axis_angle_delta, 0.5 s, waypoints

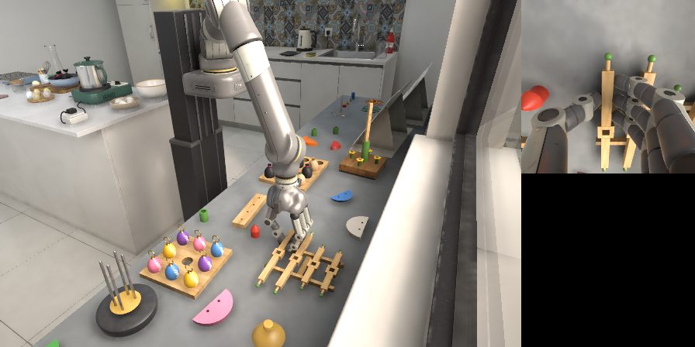R 519 -363 829, 5 -3 -100, 100 3 4, 14, tips 0 -21 176, 30 15 178, 0 16 178, -30 16 178. Base. Camera 840 -1044 1451, -45 76 -48, 87 49 -3

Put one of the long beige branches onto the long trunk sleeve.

position: 0.0 -0.1 0.3; gripper: 0.0; thumb: 0.0 1.5 -0.5; index: 0.0 -0.6 -0.2; middle: 0.0 -0.8 -0.2; ring: 0.0 -0.7 -0.2
base: 0.0 0.0 0.0
